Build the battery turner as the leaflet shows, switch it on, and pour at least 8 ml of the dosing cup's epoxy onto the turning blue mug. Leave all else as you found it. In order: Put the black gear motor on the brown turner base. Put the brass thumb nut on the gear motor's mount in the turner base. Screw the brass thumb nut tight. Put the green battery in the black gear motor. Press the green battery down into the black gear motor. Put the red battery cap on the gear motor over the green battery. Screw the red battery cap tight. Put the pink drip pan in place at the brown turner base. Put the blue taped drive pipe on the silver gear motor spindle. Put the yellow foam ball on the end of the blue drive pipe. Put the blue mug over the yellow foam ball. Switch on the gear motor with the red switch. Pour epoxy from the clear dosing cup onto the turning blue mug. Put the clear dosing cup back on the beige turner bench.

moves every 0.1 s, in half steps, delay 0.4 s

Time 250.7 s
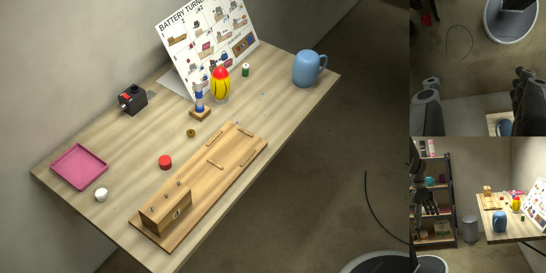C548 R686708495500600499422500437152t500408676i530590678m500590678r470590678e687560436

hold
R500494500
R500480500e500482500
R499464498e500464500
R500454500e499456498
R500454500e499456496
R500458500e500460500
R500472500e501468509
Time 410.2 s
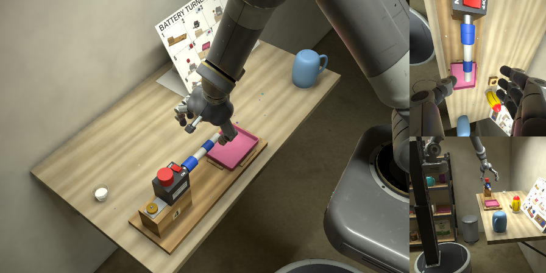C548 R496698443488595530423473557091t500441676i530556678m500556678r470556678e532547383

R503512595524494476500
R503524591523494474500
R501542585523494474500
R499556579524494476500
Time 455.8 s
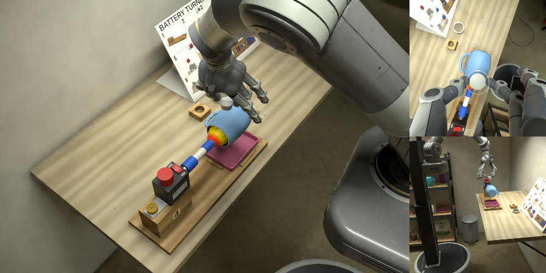C548 R508682451512595528592500461035t500470676i530594677m500528678r470595677e523553359

hold
hold
hold
hold
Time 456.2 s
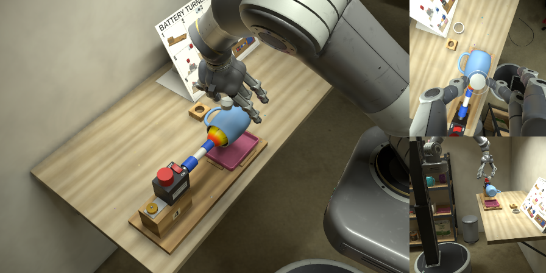C548 R508682451512595528592500461035t500470676i530594677m500528678r470595677e523553359

hold
hold
hold
hold
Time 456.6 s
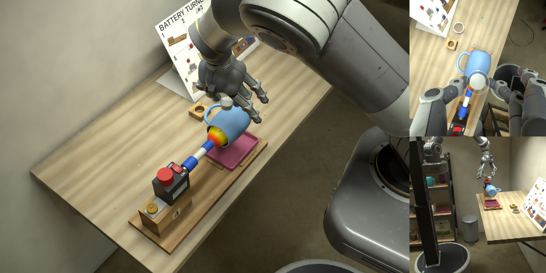C548 R508682451512595528592500461035t500470676i530594677m500528678r470595677e523553359

R500500500491502504500
R500500500480502509500
R502500506470500513500
R502498506467500516500
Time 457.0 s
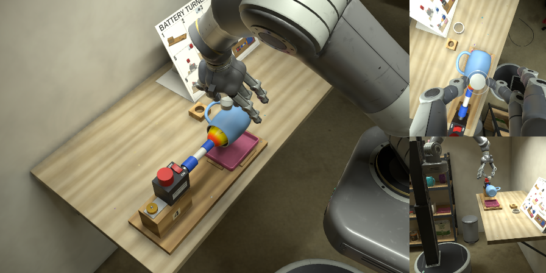C548 R508682451512595528592500461035t500470676i530594677m500528678r470595677e523553359

R503496505467500516500
R501498504466500514500
R501500504466500514500
R502500506469500515500
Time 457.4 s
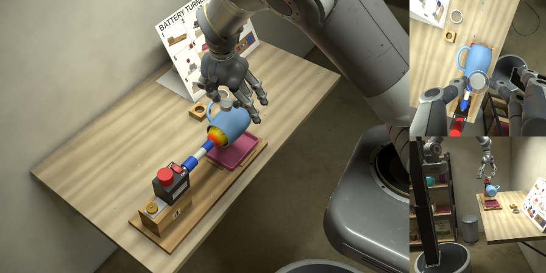C548 R509682451506599513592500460035t500470676i530594677m500528678r470595677e527549369

R503500508471500515500
R503500508473500514500
R502502506475500513500
R503504505478500510500
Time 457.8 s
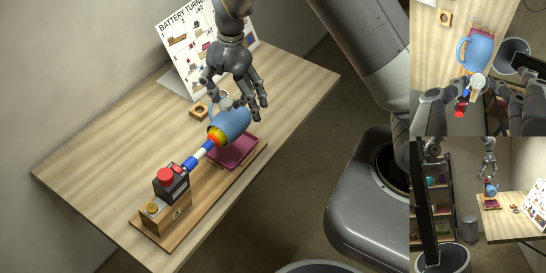C548 R509682451495599488592499460035t500470676i530594677m500528678r470595677e531548386

R503502505481500508500
R502502503483500507500
R501502504483500507500
R501504504483500507500
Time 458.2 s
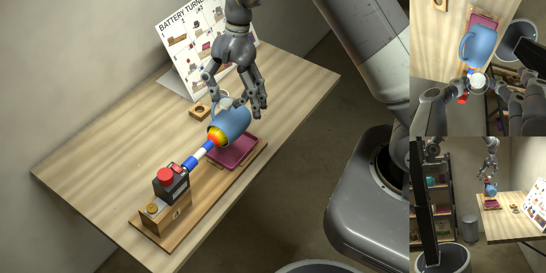C548 R509682452486594470592501460035t500470676i530594677m500528678r470595677e533551399

R502504503486500508500
R502504503486500508500
R502502503486500508500
R503502505483500507500
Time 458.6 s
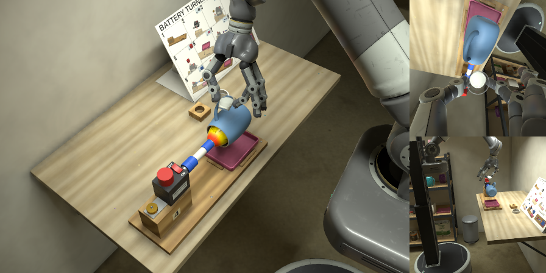C548 R509682453482589458592500460035t500470676i530594677m500528678r470595677e534555408

R503504505483500507500
R501504504486500508500
R502504503486500508500
R502504503483502507500
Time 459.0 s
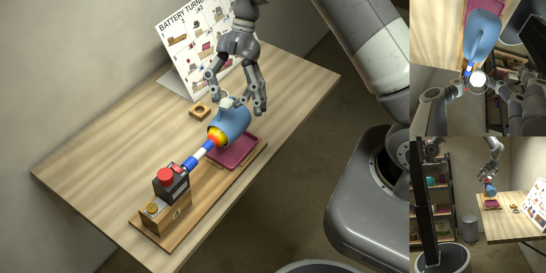C548 R509683453477582448592501460035t500470676i530594677m500528678r470595677e536559416

R502506506483502507500
R502506506486500508500
R503504505486500508500
R504502502485500506500
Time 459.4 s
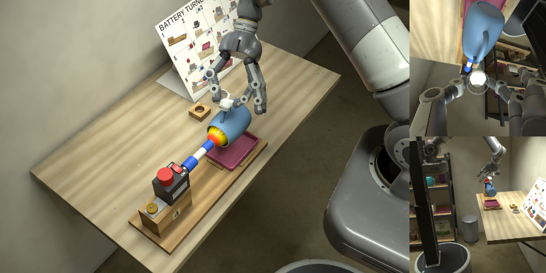C548 R510684454473574439592501460035t500470676i530594677m500528678r470595677e538564423

R503502505485500506500
R503502505484500509500
R502500506484500509500
R502500503485500506500
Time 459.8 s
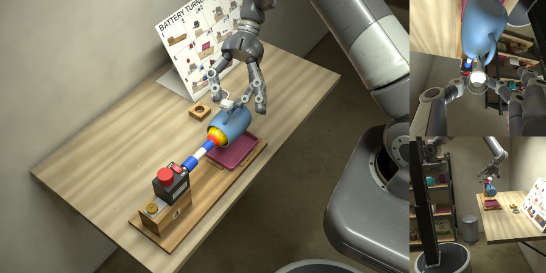C548 R510685455469565431591501460035t500470676i530594677m500528678r470595677e540570431

R502500503485500506500
R501500502486500508500
R502502503484500509500
R502502503483500507500
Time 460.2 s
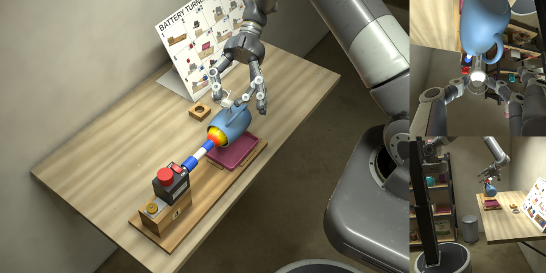C548 R511685456466555424592501460035t500470676i530594677m500528678r470595677e544577438

R501500504485502506500
R502500506486502508500
R502502503486500508500
R502502503486500508500
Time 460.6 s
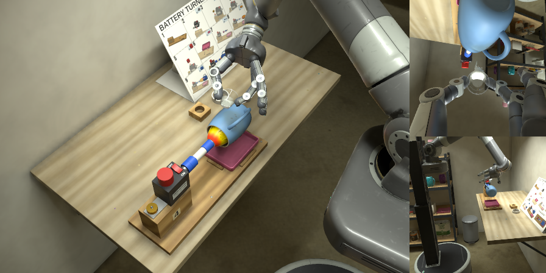C548 R511685457464544418592501460035t500470676i530594677m500528678r470595677e548583444

R502502503491500504500
hold
hold
R499500498
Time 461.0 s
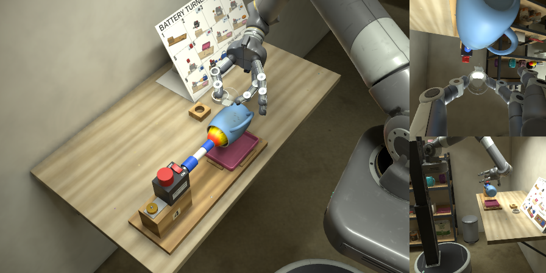C548 R511685458461533414591501459035t500470676i530594677m500528678r470595677e552590449

hold
hold
hold
hold
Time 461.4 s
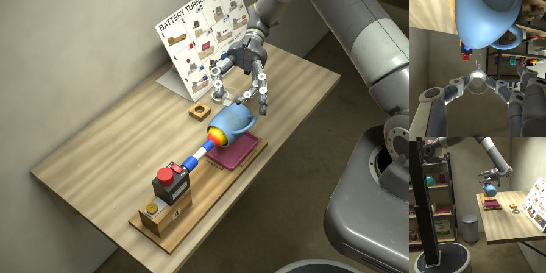C548 R512685458461530413591501459035t500470676i530594677m500528678r470595677e554593451

hold
hold
hold
hold
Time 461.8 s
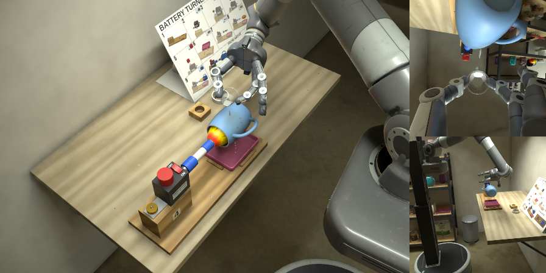C548 R511685458461530413591501459035t500470676i530594677m500528678r470595677e554593451

hold
hold
hold
hold
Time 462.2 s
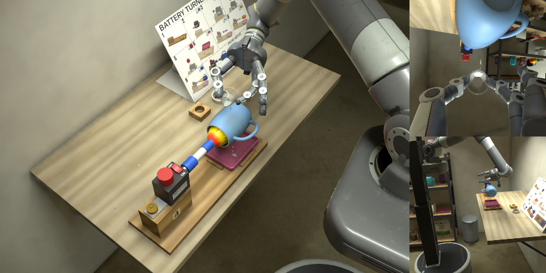C548 R511685458461530413591501459035t500470676i530594677m500528678r470595677e554593451

hold
hold
R499500498505500497500
R499498496511500495500
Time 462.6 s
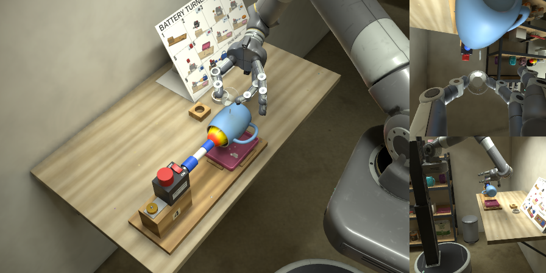C548 R511685458461530413591501459035t500470676i530594677m500528678r470595677e554593451

R497496492519500492500
R496498491526500489500
R496498491531500485500
R496498491533500484500
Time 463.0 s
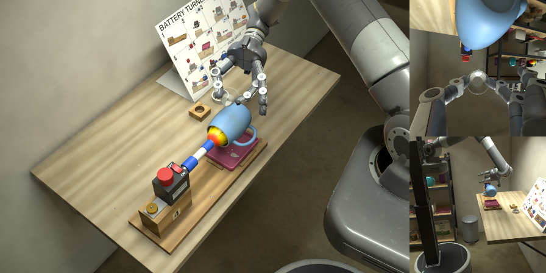C548 R511685458461533414591501459035t500470676i530594677m500528678r470595677e553592450

R496496491536500485500
R496496491536498485500
R495492489533498484500
R495490489533500484500
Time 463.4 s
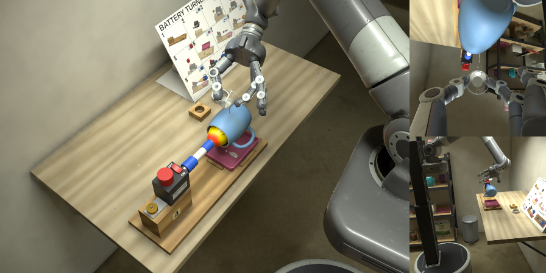C548 R511685456465552422591501459035t500470676i530594677m500528678r470595677e546581442

R496490491535500483500
R496490491535500483500
R496490491533500484500
R496492491533498484500
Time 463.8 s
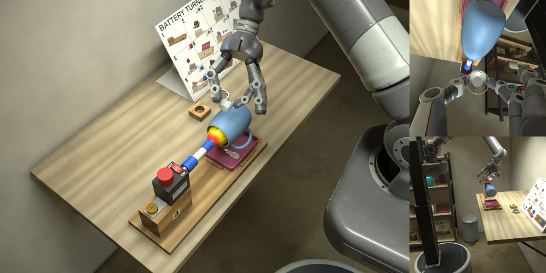C548 R510684454472574438592501460035t500470676i530594677m500528678r470595677e538567427

R497494492535498483500
R497494492536500485500
R496496491534500486500
R497498492533500484500
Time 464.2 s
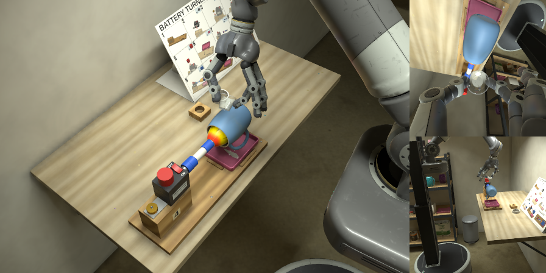C548 R509682453482590459592500460035t500470676i530594677m500528678r470595677e534556410

R495498493535500483500
R495500493535500483500
R497502492533500484500
R497502492533500484500
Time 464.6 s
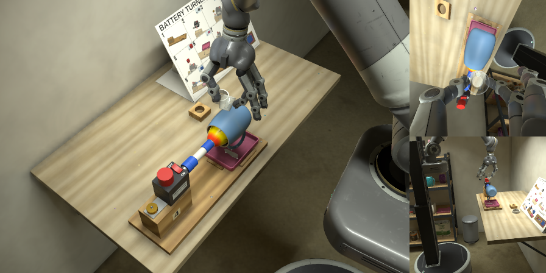C548 R509681452492598484592501460035t500470676i530594677m500528678r470595677e532549392

R497502495533500484500
R498504497531500485500
R499506498527500486500
R500504500524500488500
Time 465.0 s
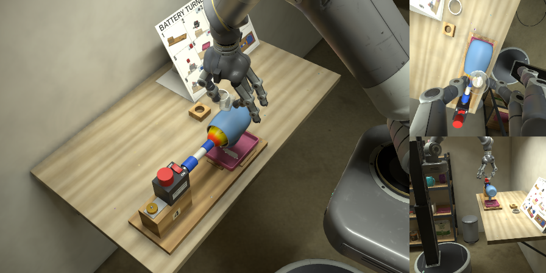C548 R508681451503600509592500460035t500470676i530594677m500528678r470595677e529548376

R500504500519498492500
R500504500513500494500
R500502500507500495500
R500500500503500498500
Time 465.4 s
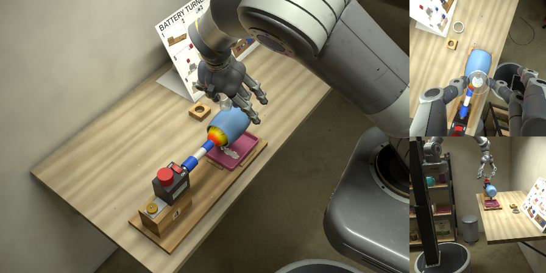C548 R508682451513595530592500460035t500470676i530594677m500528678r470595677e523553359

hold
R500500500
hold
hold
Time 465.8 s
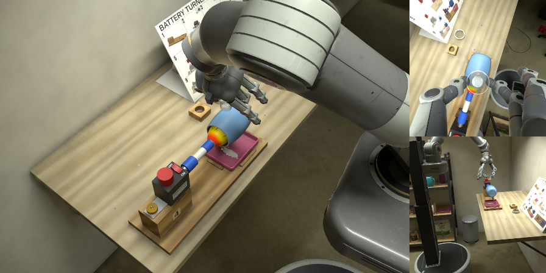C548 R508682451516591537592500460035t500470676i530594677m500528678r470595677e519559350

hold
R492498496500496500500
R479496490500490500500
R457490484501482502500
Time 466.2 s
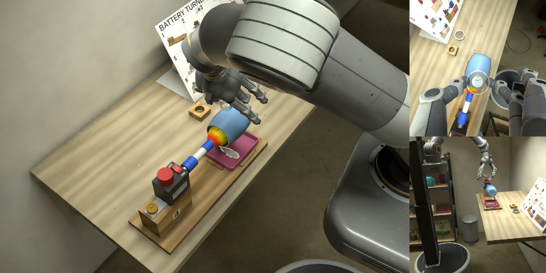C548 R508682451517591538592500460035t500470676i530594677m500528678r470595677e519559349

R442486480501476502500
R428484474501470502500e516486489
R419482471503466500500e518484490
R416482471503464500500e516486491
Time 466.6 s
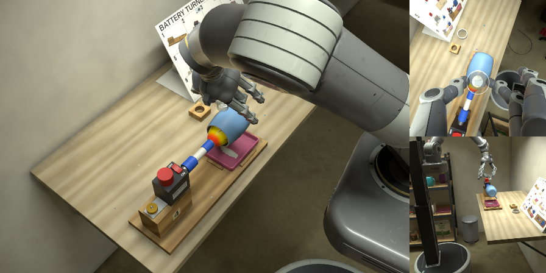C548 R504682449515591539594500465035t500470676i530594677m500528678r470595677e519559348

R415484469501464502500e513490494
R418486470501464502500
R417492472501464502500
R417498472501464502500
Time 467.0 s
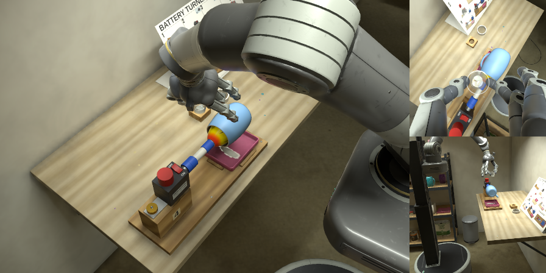C548 R488678443505590542599501488035t500470676i530594677m500528678r470595677e522556346

R416500471502464503500
R414500467502462503500
R417502468501462502500
R423514473501464502500
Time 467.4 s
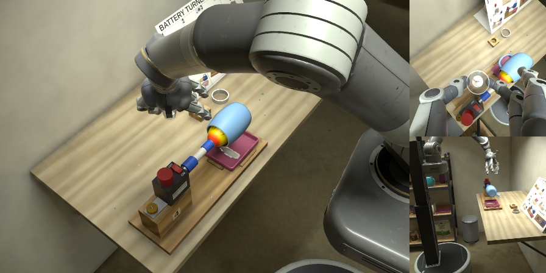C548 R469675437492590543599501515035t500470676i530594677m500528678r470595677e524555345

R432530479501464502500
R444548483501462502500
R455562485501462504500
R463576489501464504500
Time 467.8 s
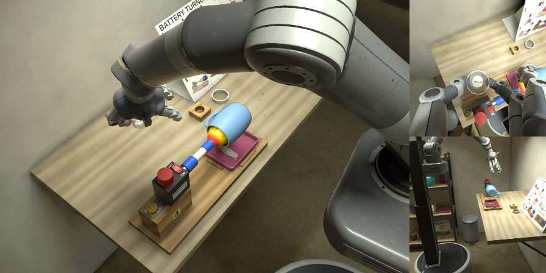C548 R450676430480589540590501543035t500470676i530594677m500528678r470595677e523555348

R465584492500464503500
R464584491500464503500
R467582491500464503500
R466582490501464504500
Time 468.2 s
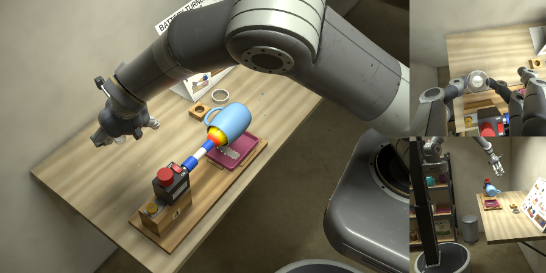C548 R438688425469588535575501566035t500470676i530594677m500528678r470595677e518558357

R466586490502462503500
R465586488501462502500
R463586489500464503500
R466584490500466503500
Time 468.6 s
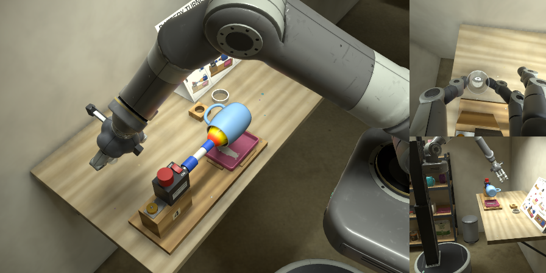C548 R430706423460588526554500584035t500470676i530594677m500528678r470595677e512566374

R472578491500468503500
R478566493500476503500
R485552496498484501500
R493534497498490501500
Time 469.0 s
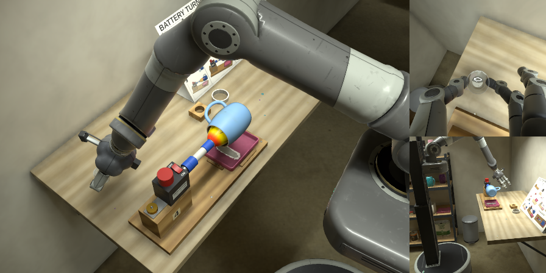C548 R421725420454587515529499596035t500470676i530594677m500528678r470595677e507581392

R501518502
R503506500
hold
hold
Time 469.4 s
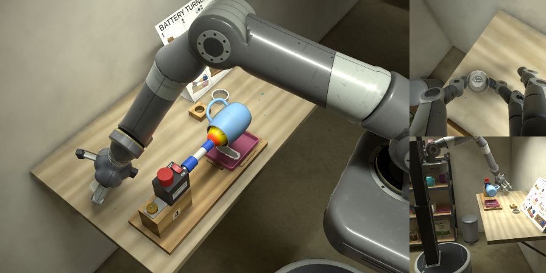C548 R416738419451587507513499599035t500470676i530594677m500528678r470595677e505596404

hold
hold
hold
hold
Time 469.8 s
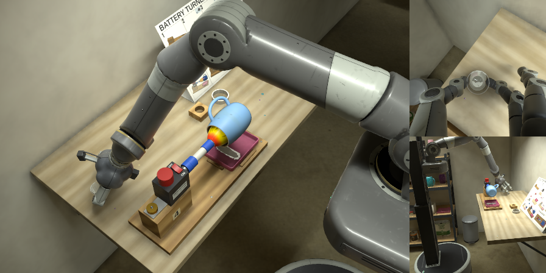C548 R417739419451587507512499599035t500470676i530594677m500528678r470595677e505598406

R500502500
R501508502
R502514503
R502518503
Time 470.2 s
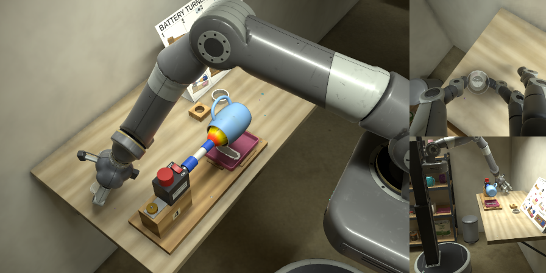C548 R417739419451587507512500599035t500470676i530594677m500528678r470595677e505598406

R502520503t500506498m500492498
R501516502t500502499m500497499
R500510503t500499500m500501500
Rt500497500m500502500
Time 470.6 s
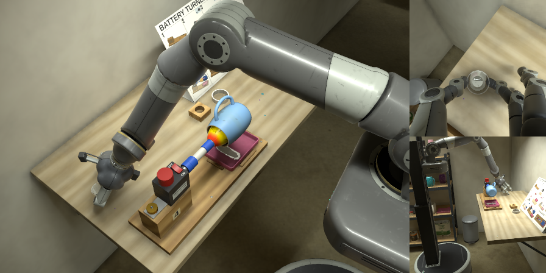C548 R417741419451587507512500599035t500470676i530594677m500528678r470595677e505599406

R500506500500500500500t500496500m500503500
Rt500495500m500504500
Rt500489500i500515492m500512500r500514492
Rt500487500i500520489m500514500r500516491
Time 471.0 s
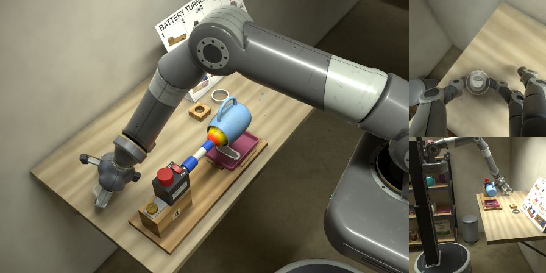C548 R417744420451587507512499599037t500469676i530594677m500529678r470595676e505602407

Ri500523485m500511500r500528481
Ri500516489r500518487
Ri500512491r500512491
hold
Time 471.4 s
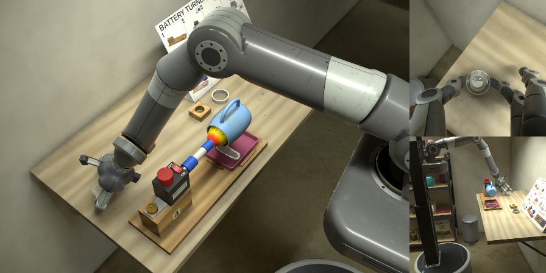C548 R417744419451587508512498599051t500462676i530601673m500537678r470601673e504602405

Ri500503497
R504494499i500501499r500501499
R510486498i500501499
R516472499i500504496
